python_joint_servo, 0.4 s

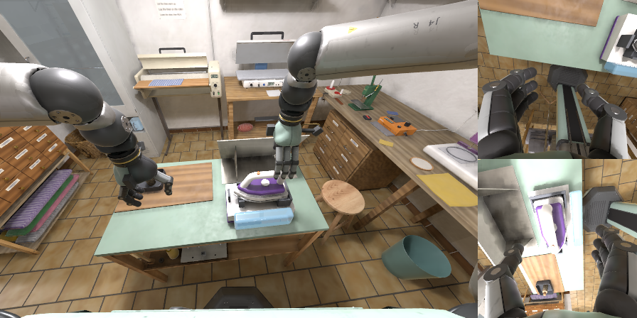R joints 132 26 -121 107 -69 32 -15, 506 -139 330, 0 0 -100, -100 -2 0, 114, tips 0 -66 145, 23 66 147, 0 66 147, -23 66 147. L joints 139 52 -124 134 -75 25 -93, 395 250 300, 0 0 -100, 18 -98 0, 64, tips 0 42 145, 23 -40 146, 0 -40 147, -23 -40 147. Torso joints 758. Base. Camera 136 0 706, 70 -1 -71, -1 -100 0
right.servo_j([2.302, 0.462, -2.107, 1.869, -1.212, 0.557, -0.255])
right.gripper.move(0.114)
right.move_thumb(0.000, -0.066, 0.145)
right.move_index(0.023, 0.066, 0.147)
right.move_middle(0.000, 0.066, 0.147)
right.move_ring(-0.023, 0.066, 0.147)
left.servo_j([2.421, 0.902, -2.164, 2.335, -1.305, 0.428, -1.622])
left.gripper.move(0.064)
left.move_thumb(0.000, 0.042, 0.145)
left.move_index(0.023, -0.040, 0.146)
left.move_middle(0.000, -0.040, 0.147)
left.move_ring(-0.023, -0.040, 0.147)
torso.move(0.758)
base.move(0.000, 0.000, 0.000)

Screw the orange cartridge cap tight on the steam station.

right.servo_j([2.399, 0.598, -2.122, 1.982, -1.269, 0.585, -0.172])
right.gripper.move(0.126)
right.move_thumb(0.000, -0.075, 0.145)
right.move_index(0.023, 0.074, 0.146)
right.move_middle(0.000, 0.074, 0.146)
right.move_ring(-0.023, 0.074, 0.146)
left.servo_j([2.422, 0.901, -2.163, 2.335, -1.306, 0.430, -1.622])
left.move_index(0.023, -0.040, 0.147)
